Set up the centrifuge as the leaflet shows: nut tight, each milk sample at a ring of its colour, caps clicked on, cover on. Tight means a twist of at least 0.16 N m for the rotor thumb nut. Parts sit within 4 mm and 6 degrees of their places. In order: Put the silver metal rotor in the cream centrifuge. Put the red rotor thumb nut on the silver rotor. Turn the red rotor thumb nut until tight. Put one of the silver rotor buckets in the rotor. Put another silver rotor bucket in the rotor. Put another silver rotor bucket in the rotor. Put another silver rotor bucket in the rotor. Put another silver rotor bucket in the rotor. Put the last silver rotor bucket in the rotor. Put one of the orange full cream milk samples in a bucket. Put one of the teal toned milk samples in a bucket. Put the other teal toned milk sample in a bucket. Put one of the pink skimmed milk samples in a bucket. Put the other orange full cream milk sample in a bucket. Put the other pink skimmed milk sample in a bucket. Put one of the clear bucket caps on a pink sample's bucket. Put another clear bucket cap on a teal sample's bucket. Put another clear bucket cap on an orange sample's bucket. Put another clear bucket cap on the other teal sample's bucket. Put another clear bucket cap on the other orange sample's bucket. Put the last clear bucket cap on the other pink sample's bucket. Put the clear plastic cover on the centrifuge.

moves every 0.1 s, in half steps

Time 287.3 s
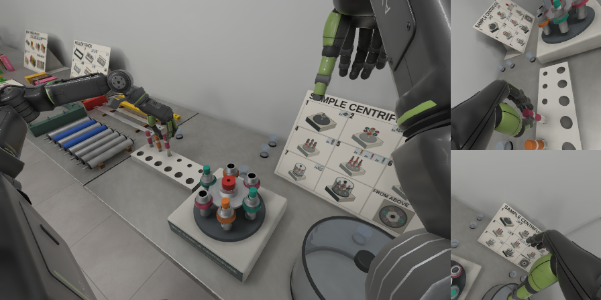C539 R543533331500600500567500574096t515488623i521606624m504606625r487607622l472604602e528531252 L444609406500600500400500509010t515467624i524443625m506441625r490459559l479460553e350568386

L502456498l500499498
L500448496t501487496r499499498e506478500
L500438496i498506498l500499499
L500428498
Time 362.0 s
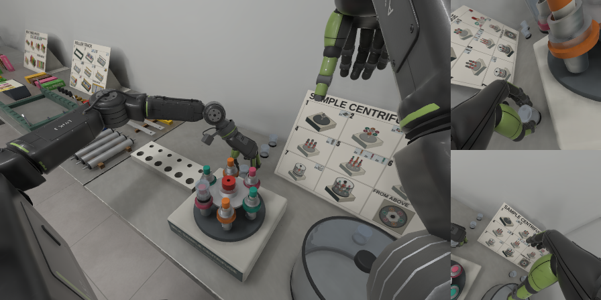C539 R543534331500600500567500574096t515488623i521606624m504606625r487607622l472604602e528531252 L513630382500600500406500534024t515475624i524437626m506434625r490460565l478461558e417571385

Lt502476493i498511496m499511496l501499497
L498496500r500500497l501499497
L498486500t502476493i498512496m500512496r500500497
L496476498l500500498
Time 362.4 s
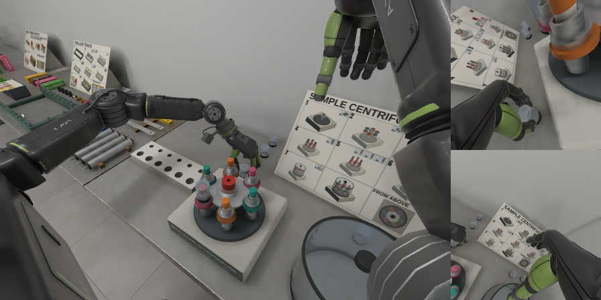C539 R543534331500600500567500574096t515488623i521606624m504606625r487607622l472604602e528531252 L513629382500600500406500534023t515474624i524437625m506434625r490460562l479460555e417571385

L496462498m500512495r500500497l500500498
L496452498t502475492l500500498
L496440498m499513495r500499497l500499498
L496430498t502474491i498513496
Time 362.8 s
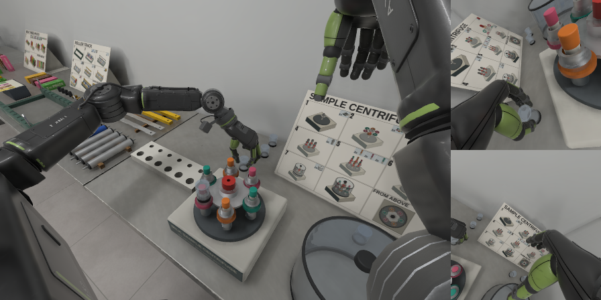C539 R543534331500600500567500574096t515488623i521606624m504606625r487607622l472604602e528531252 L513618382500600500406500534023t515474624i524437625m506435625r490459558l479459552e416566385

L496418500t502473491r500499498l500499499e504460494
L498408502i498513495m500514494l500499499
L498398502t503472490i497514495r500499499
L496396498
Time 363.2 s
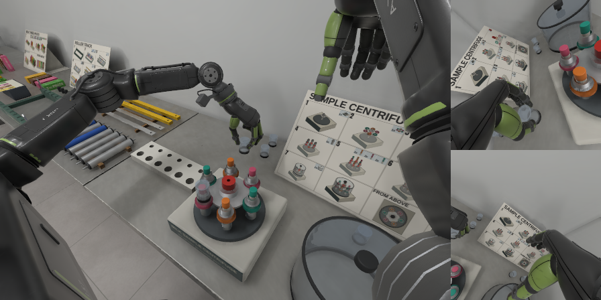C539 R543534331500600500567500574096t515488623i521606624m504606625r487607622l472604602e528530251 L513598382500600500406500534023t515474624i524437625m506435625r490458557l478458551e417558384

L489394491500498500500t503471489r500499499e499446482
L479400477502494500500t503470489m500515494r499499499
L461428452506490498500
L443460427506486496500
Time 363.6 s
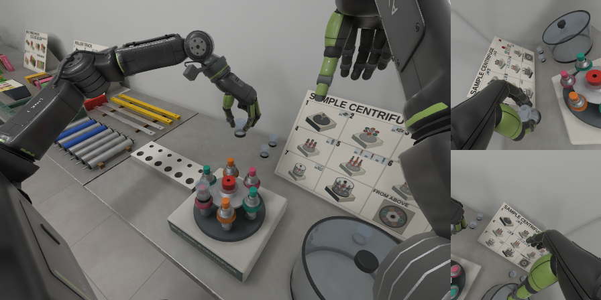C539 R543534331500600500567500574096t515488623i521606624m504606625r487607622l472604602e528530251 L507580375501600503404501529023t515474624i523437625m507434625r490458556l478458551e412546382

L435484416506484494500t503469488i498516494m499516493e424452503
L436492414506484494500t503468488
L441498418506484496500
L447498423504486496500e459454483
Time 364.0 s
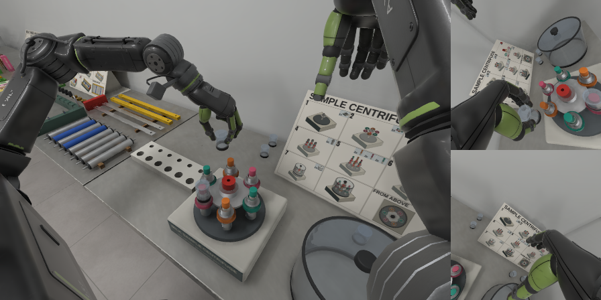C539 R543533331500600500567500574096t515488623i521606624m504606625r487607622l472604602e528531252 L495579358505600508402504517023t515473624i524437625m506434625r489458556l478458551e397536381

L454498435504488498500
L458498445504490498500
L467506456502492498500
L478512469502494498500
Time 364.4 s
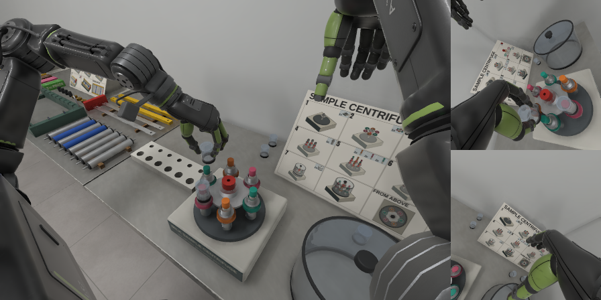C539 R543534331500600500567500574096t515488623i521606624m504606625r487607622l472604602e528530252 L487580347507599511401506511022t515473624i524437625m506434625r489458556l478458551e391528377

L487514485
L494514494
L498508498
hold
